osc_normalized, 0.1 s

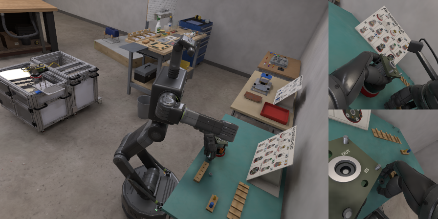R 334 -75 842, 0 0 -100, 44 -90 0, 36, tips 15 21 124, 23 72 125, 6 72 125, -10 40 66, -21 39 60. L 387 16 896, 32 -94 -9, -95 -33 1, 53, tips 19 -19 127, 25 -87 128, 2 -86 130, -13 -118 118, -30 -108 100. Base. Camera 105 -1127 1840, -9 82 -56, 97 21 14

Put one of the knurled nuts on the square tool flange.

[0.000, 0.000, 0.000, 0.000, 0.000, 0.000, 0.26, 0.000, 0.000, 0.000, 0.000, 0.000, 0.000, 0.000, 0.000, 0.000, 0.000, 0.000, 0.000, 0.000, 0.000, 0.000, 0.000, 0.000, 0.000, 0.000, 0.000, 0.000, 0.21, 0.000, 0.000, 0.000, 0.000, 0.000, 0.000, 0.000, 0.000, 0.000, 0.000, 0.000, 0.000, 0.000, 0.000, 0.000, 0.000, 0.000, 0.000]
